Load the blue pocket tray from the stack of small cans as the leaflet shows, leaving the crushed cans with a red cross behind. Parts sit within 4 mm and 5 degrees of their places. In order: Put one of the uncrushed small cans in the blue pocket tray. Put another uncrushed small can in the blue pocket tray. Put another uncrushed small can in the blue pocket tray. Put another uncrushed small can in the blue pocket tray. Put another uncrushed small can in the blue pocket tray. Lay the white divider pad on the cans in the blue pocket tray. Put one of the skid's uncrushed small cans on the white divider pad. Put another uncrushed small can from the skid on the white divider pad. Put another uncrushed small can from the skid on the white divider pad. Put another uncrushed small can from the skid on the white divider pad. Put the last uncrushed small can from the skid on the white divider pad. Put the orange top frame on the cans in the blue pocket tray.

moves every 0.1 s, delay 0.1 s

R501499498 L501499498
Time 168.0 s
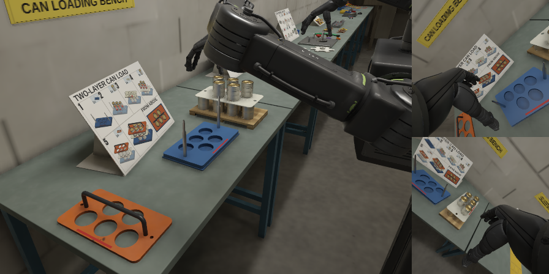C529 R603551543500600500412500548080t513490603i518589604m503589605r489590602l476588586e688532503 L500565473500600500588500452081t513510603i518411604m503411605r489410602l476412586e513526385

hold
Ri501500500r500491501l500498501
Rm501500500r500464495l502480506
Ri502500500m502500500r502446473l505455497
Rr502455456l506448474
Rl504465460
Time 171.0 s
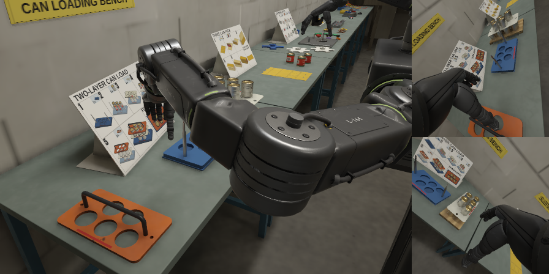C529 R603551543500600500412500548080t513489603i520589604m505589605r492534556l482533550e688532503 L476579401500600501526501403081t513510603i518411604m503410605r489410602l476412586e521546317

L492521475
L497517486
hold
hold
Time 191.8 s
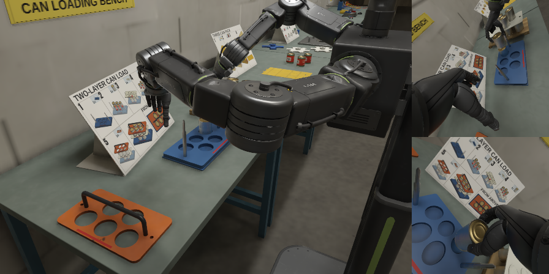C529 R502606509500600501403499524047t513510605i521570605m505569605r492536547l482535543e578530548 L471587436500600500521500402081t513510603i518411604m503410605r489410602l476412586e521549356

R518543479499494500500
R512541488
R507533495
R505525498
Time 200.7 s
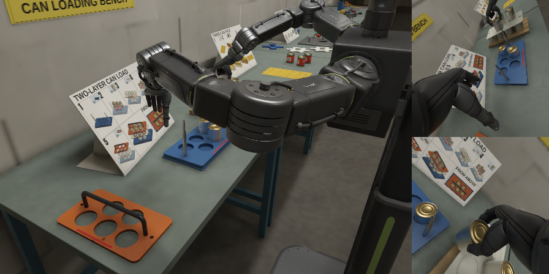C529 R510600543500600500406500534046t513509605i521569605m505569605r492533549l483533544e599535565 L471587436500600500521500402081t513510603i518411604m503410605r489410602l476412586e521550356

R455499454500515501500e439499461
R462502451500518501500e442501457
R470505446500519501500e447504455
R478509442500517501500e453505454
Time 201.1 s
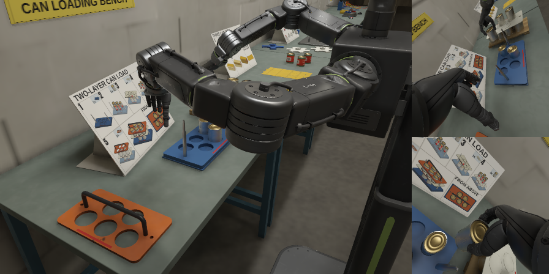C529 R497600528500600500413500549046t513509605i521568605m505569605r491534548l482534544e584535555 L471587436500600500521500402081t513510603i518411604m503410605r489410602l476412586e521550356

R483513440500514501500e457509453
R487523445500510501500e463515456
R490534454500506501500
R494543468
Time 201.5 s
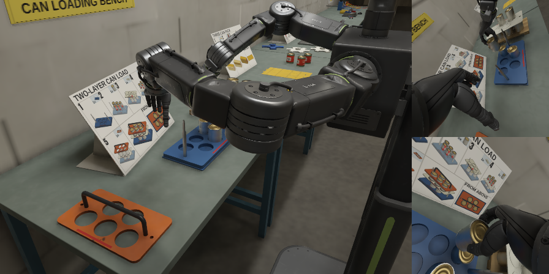C529 R491606509500600500422500563046t513509605i521568605m505569605r491534548l482534544e569537540 L471587436500600500521500402081t513510603i518411604m503410605r489410602l476412586e521549356

R498544480
R501539490
R502531495
R502520498e495511493
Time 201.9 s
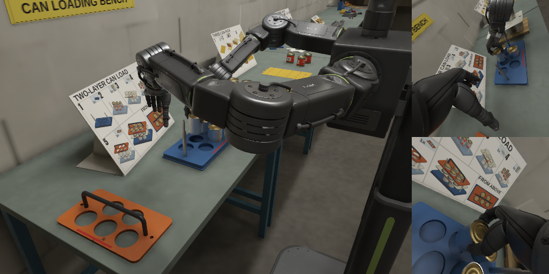C529 R489622501500600500423500564046t513509605i521568605m505569605r491534548l482534544e562548532 L471587436500600500521500402081t513510603i518411604m503410605r489410602l476412586e521550356

Re497504495
hold
Rt501534491r500501499l500501499
hold
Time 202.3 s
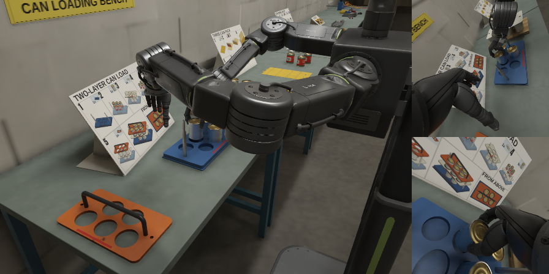C529 R489625501500600500423500564046t513509605i521568605m505569605r491534548l482534543e561549531 L471587436500600500521500402081t513510603i518411604m503410605r489410602l476412586e521550356

hold
R501503499
R501507498
R502510498
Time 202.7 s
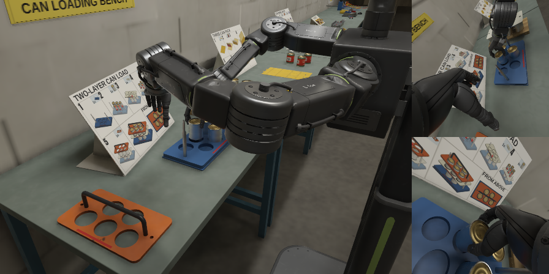C529 R489626501500600500423500564046t512509605i521568605m505569605r491535547l482535543e561549531 L471587436500600500521500402081t513510603i518411604m503410605r489410602l476412586e521550356

R502511499
R502511501
R502510501
R502506501
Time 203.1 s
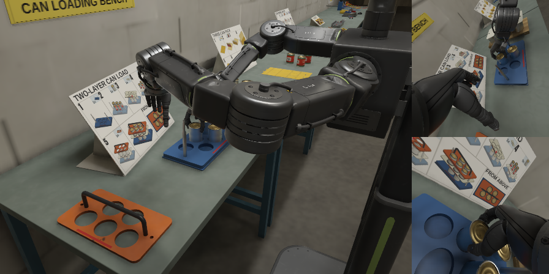C529 R489630501500600500423500564046t512509605i521568605m505569605r491535547l482535543e561552530 L471587436500600500521500402081t513510603i518411604m503410605r489410602l476412586e521550356

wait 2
R502501500t501526495i498487499m501486497r500501500
Rt500509500i499496500m500495500
Rt500499500i500501500m500501500r500499500
Rt500499500i500501500r500499500
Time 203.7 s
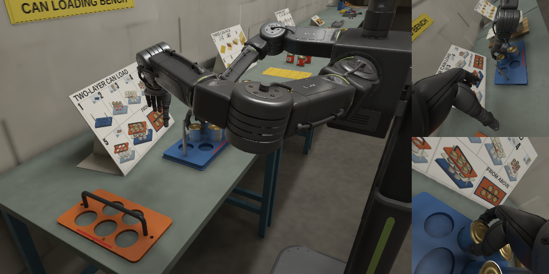C529 R489631501499600500423499564047t512509605i521569605m505570605r492536547l482535543e561553530 L471587436500600500521500402081t513510603i518411604m503410605r489410602l476412586e521550356

Rt500499500i500502500m500502500
Rt500498500i500502500m500502500
Rt500494500i500505500m500505500r500500501l500500501
Rt501493500i500507500m500507500r500500503l500499503
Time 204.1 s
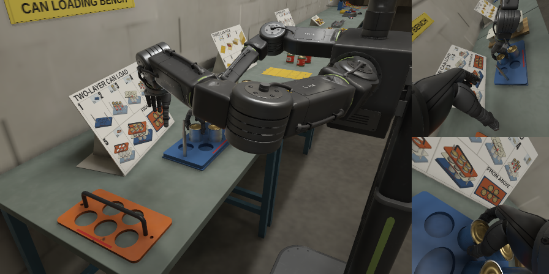C529 R489631501500600500423500564052t512506605i521571605m505572606r492535547l482535543e561553530 L471587436500600500521500402081t513510603i518411604m503410605r489410602l476412586e521550356

Rt501495500i499504500m500505500r500499503l500498505
Rt500499500m500501500r500499506
R501498501t500501500
R501491501
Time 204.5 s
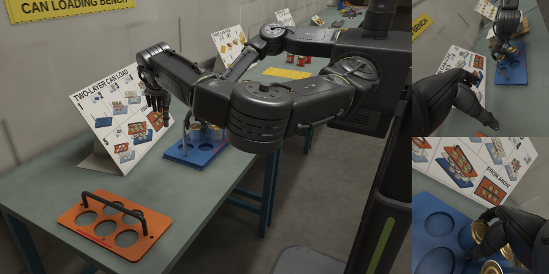C529 R489631501500600500423500564064t513501605i520577605m505578606r492534551l482533547e561553530 L471587436500600500521500402081t513510603i518411604m503410605r489410602l476412586e521550356

R501482502r500500502l501500501
R502471506t500501500l501500501
R504463511l501500501
R507457521500497500500r500500501l500500501e513473519
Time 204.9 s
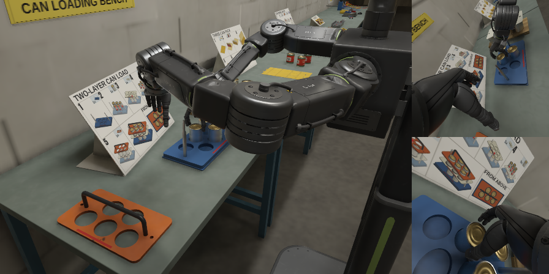C529 R489626501499600500423499564062t513502605i520576605m505577606r492534555l482533548e562551531 L471587436500600500521500402081t513510603i518411604m503410605r489410602l476412586e521550356

R510456533500494500500l500500501e521469528
R512461546500490500500l500500501
R514470555500487499500t500499500i500501500
R516478561500485499500
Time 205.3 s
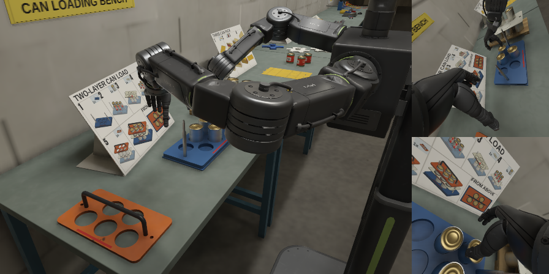C529 R492611513499600500418499557062t513502605i520576605m505577606r492534555l482532550e571539544 L471587436500600500521500402081t513510603i518411604m503410605r489410602l476412586e521549356

R518484562500483500500m500501500e543493542
R518485559500481500500
R519486553500480500500t500499500i500501500
R519486545500479500500
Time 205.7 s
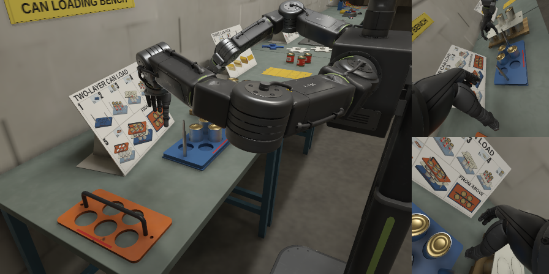C529 R497606532500600500409499542063t513501605i520577605m505577606r492534556l482532550e583537555 L471587436500600500521500402081t513510603i518411604m503410605r489410602l476412586e521550356

R520487539500479500500t500499500i500501500m500501500
R523487536500478500500
R527487537500478500500t500499500i500501500e539504520
R534487541500479500500e544507520
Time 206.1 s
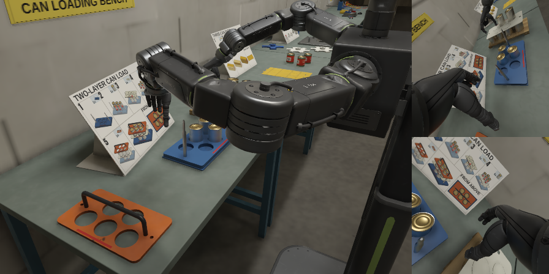C529 R503601546500600500402500518065t512500605i520578605m505578606r492534556l482532550e596538565 L471587436500600500521500402081t513510603i518411604m503410605r489410602l476412586e521550356

R541488545500480500500e547510519
R545489546500482500500e549513517
R546492544500485500500e545513513
R542497539500488500500
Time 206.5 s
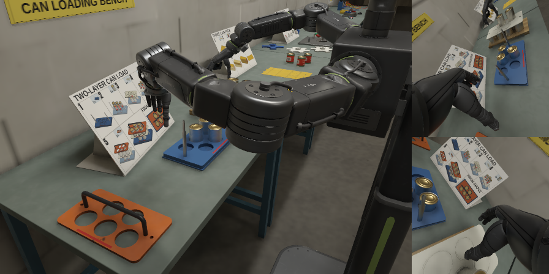C529 R515597561499600500400499494066t512500605i520579605m505578606r492534556l482532550e612541571 L471587436500600500521500402081t513510603i518411604m503410605r489410602l476412586e521550356

R536503534500492499500
R526509525500495499500
R516513516
R509511508
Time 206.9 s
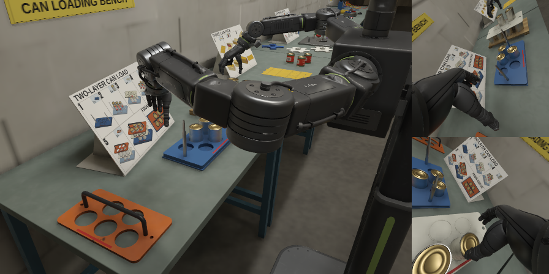C529 R528598573499600500401499483066t512500605i520579605m505578606r492534556l482532550e624546574 L471587436500600500521500402081t513510603i518411604m503410605r489410602l476412586e521550356

hold
R502501500
hold
hold
hold
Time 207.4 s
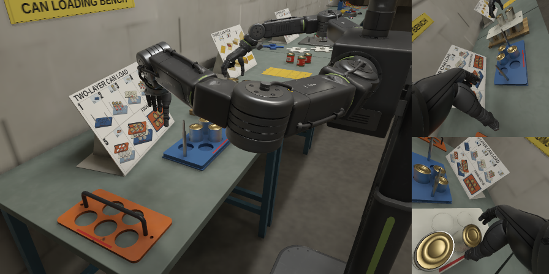C529 R530600575500600500402500482066t512500605i520579605m505578606r492534556l482532550e626547575 L471587436500600500521500402081t513510603i518411604m503410605r489410602l476412586e521550356

hold
R501500499
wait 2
R499507499
R498515500
R498521500
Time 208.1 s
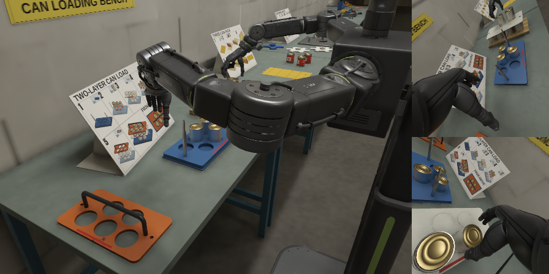C529 R529602575500600500402500482066t512500605i520579605m505578606r492534556l482532550e626547575 L471587436500600500521500402081t513510603i518411604m503410605r489410602l476412586e521550356

R500521500
R501515500
hold
hold
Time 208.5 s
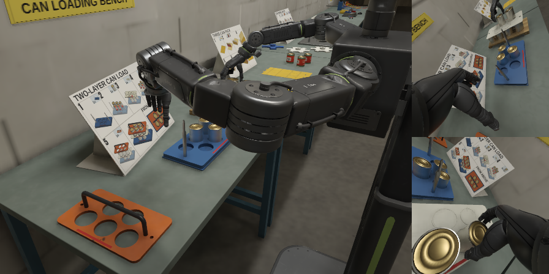C529 R529608575500600500402500482066t512500605i520579605m505578606r492534556l482532550e624550575 L471587436500600500521500402081t513510603i518411604m503410605r489410602l476412586e521550356

Rt500502500i500497500m500498500
Rt500508500i500492500m500492500
Rt500511500i500488500m500488500
Rt500511500i500488500m500488500
Rt500506500i500488500m500488500
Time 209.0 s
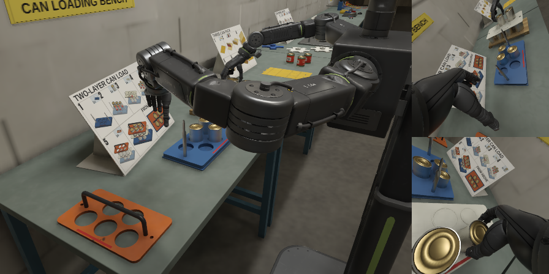C529 R529609575500600500402500482053t513505605i520572605m505572606r492534556l482532550e624550575 L471587436500600500521500402081t513510603i518411604m503410605r489410602l476412586e521550356

Ri500498500m500498499
Rt501520498i499494499m500493498r500500498l500501499
Rt502534494i499489498m500489496l501500498
R501498499t503535492i499486498m500486496r500500497
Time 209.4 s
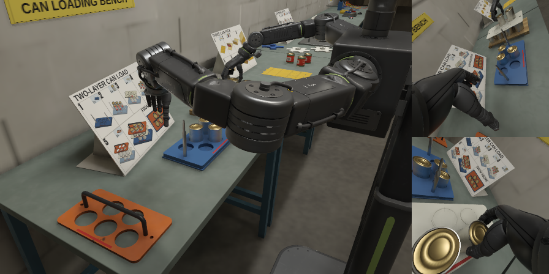C529 R529609575500600500402500482049t512506605i520568606m505568606r492534555l482533550e624550575 L471587436500600500521500402081t513510603i518411604m503410605r489410602l476412586e521550356

R499491497t503535491i498482497m500483495l501500498e496492499
R495483493m500482495r500500498l500500498e493491499
R487478483500501500500r500500498e488486497
R479477471500503500500r500500498l500500498
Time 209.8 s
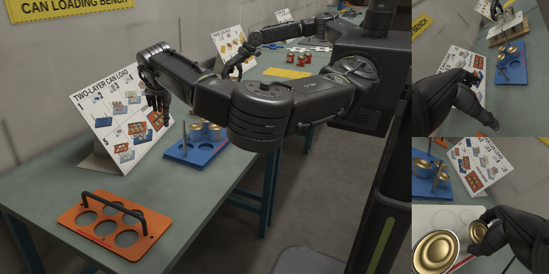C529 R528607575500600500402500482047t513509605i520569605m505569605r492533552l483533547e624548575 L471587436500600500521500402081t513510603i518411604m503410605r489410602l476412586e521550356

R470481460500504500500
R463485453500505500500r500500498l500501498
R460491448500506500500
R460495445500507501500e453484483
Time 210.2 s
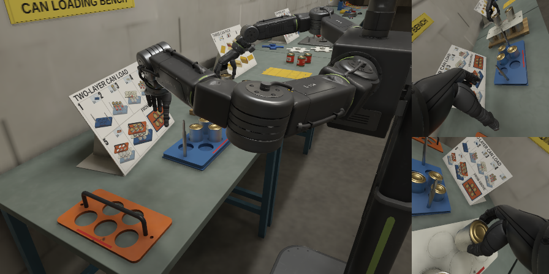C529 R519600563500600500401500486047t513509605i520569605m505569605r492533550l482533545e615543572 L471587436500600500521500402081t513510603i518411604m503410605r489410602l476412586e521550356

R462499443500508501500r500501498l500501499e451484479
R464502442500508501500e450486475
R467504440500509501500
R470505438500509501500
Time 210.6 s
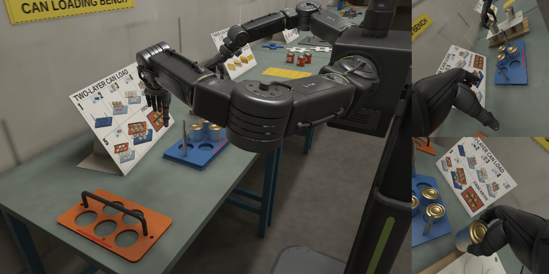C529 R505600544500600500400500495047t513509605i520569605m505569605r492534548l482534544e599538566 L471587436500600500521500402081t513510603i518411604m503410605r489410602l476412586e521550356

R476506435500509501500
R483507433500509501500r499501499l500501499e457495465
R493504431500508501500e463492465
R501502431500507501500
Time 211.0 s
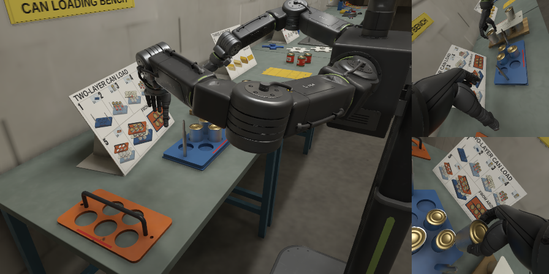C529 R496602522500600500400500506047t513509605i520569605m505569605r492534548l482535543e583536555 L471587436500600500521500402081t513510603i518411604m503410605r489410602l476412586e521550356

R507503432500507500500
R510509434500506500500
R511522443e473508468
R510535453499502500500e475518472
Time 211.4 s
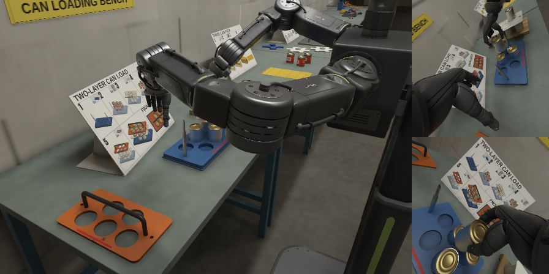C529 R496604499500600501401500515047t513509605i520569605m505569605r491535547l482536543e573534544 L471587436500600500521500402081t513510603i518411604m503410605r489410602l476412586e521550356

R507543468e479526479
R505543481e484534488
R503536491e491535497
R503528496500500501500e495530500
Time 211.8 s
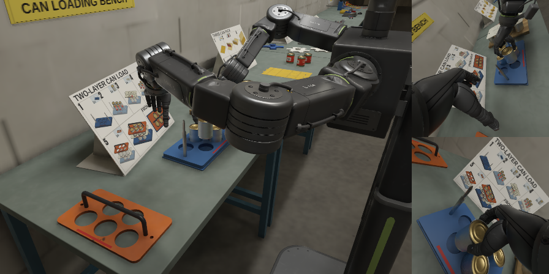C529 R498617485500600500401500517047t513509605i520569605m505569605r491535547l481536543e565541536 L471587436500600500521500402081t513510603i518411604m503410605r489410602l476412586e521550356

R502516499
hold
hold
hold
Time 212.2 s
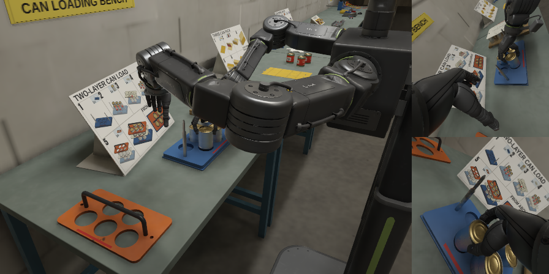C529 R499625484500600500401500517047t513509605i520569605m505569605r491535547l481536543e564549536 L471587436500600500521500402081t513510603i518411604m503410605r489410602l476412586e521550356

hold
hold
R502499501
R502499502
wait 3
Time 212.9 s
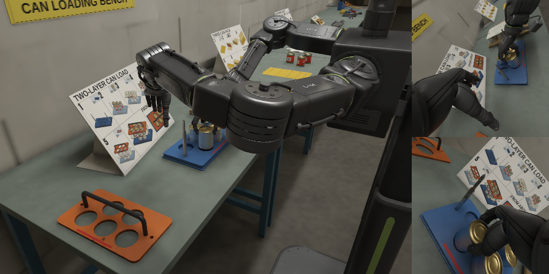C529 R499625485500600500401500516047t513509605i520569605m505569605r491535547l481536543e564549536 L471587436500600500521500402081t513510603i518411604m503410605r489410602l476412586e521550356

R502502501
R502506502
R501509503
R501510503
R501510502
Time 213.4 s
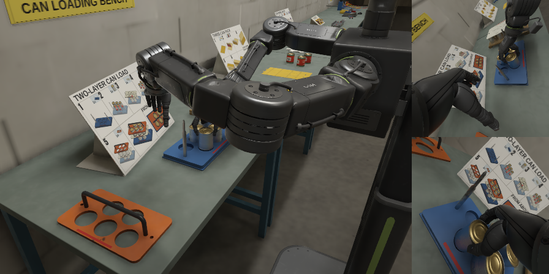C529 R499627485500600500401500517047t513509605i520569605m505569605r491535547l481536543e564550536 L471587436500600500521500402081t513510603i518411604m503410605r489410602l476412586e521550356

R502509501
R502507500
hold
R502500501
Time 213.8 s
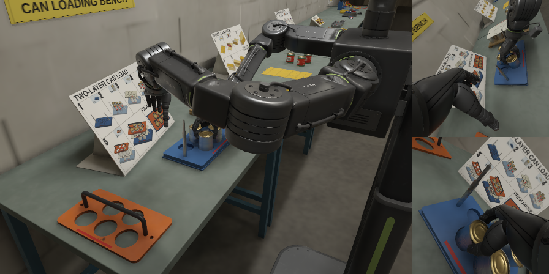C529 R499630486500600500401500516047t513509605i520569605m505569605r491535547l481536543e564553536 L471587436500600500521500402081t513510603i518411604m503410605r489410602l476412586e521550356

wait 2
R501500501t501526495i499486498m500486497r500501500
Rt500509499i500495499m500495499
Rt500499500i500501500m500501500r500499500
Rt500499500i500502500r500499500
Rt500499500i499502500m500502500
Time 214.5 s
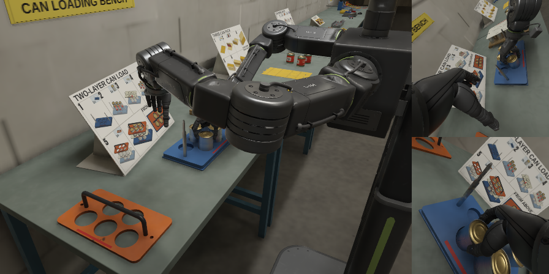C529 R499630486500600500401500516049t513507604i520569605m505569606r491536547l482536543e564553536 L471587436500600500521500402081t513510603i518411604m503410605r489410602l476412586e521550356

Rt500499500i499502500m500502500
Rt500494500i500505500m500506500r500500501l500499501
Rt500493500i500507500m500507500r500500503l501498502
Rt500496500i500504500m500504500r500501504l501498504
Rr500499505l501499505
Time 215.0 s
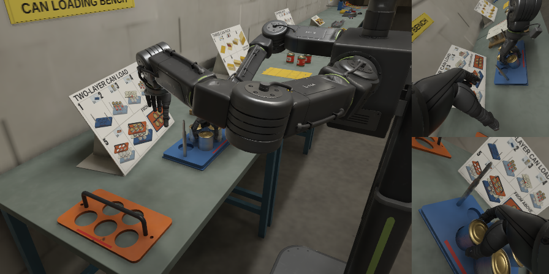C529 R499631486500600500401500517060t513502605i520575605m505575606r491534548l482535543e564553536 L471587436500600500521500402081t513510603i518411604m503410605r489410602l476412586e521550356

R502498501t500501500l500499504
R503491503t500501500r500500502l500500503
R504482506r500500502
R506472514t500501500l500500502e508479510
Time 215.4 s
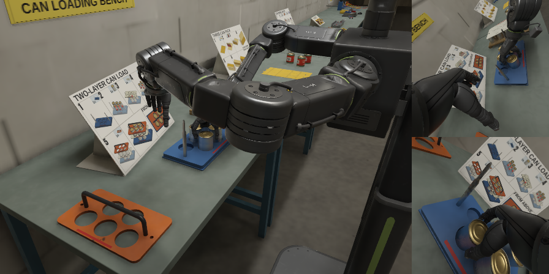C529 R499630486500600500401500517063t513501605i520577605m505576606r491534553l482533548e564552537 L471587436500600500521500402081t513510603i518411604m503410605r489410602l476412586e521550356

R509466523500501500500r500500502
R514463535
R519463544r500500501
R523464552500501499500e539474537
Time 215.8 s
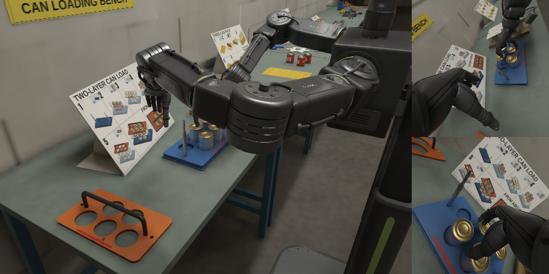C529 R501620493499600500402499517062t513502605i520577605m505576606r492534555l482533550e569545543 L471587436500600500521500402081t513510603i518411604m503410605r489410602l476412586e521550356

R525466556m500501500e544475536
R526469558500502499500e547478534
R526472558t499499500i500501500e549484532
R529474558500502499500e552488530
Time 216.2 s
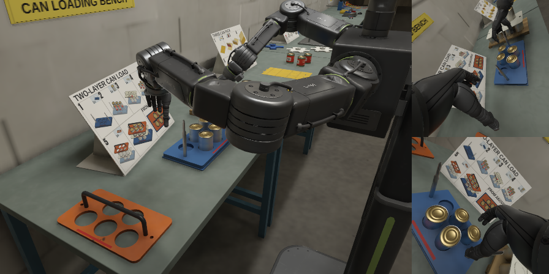C529 R509608511499600500402499518062t513502605i520577605m505577606r492534555l482533550e584536556 L471587436500600500521500402081t513510603i518411604m503410605r489410602l476412586e521550356

R532476557500502499500i500502500m500501500e554491527
R536478555500503499500t500499500i500501500e557494525
R540481554500503499500t500499500i500501500m500502500e559498522
R542485554500503500500e561504519
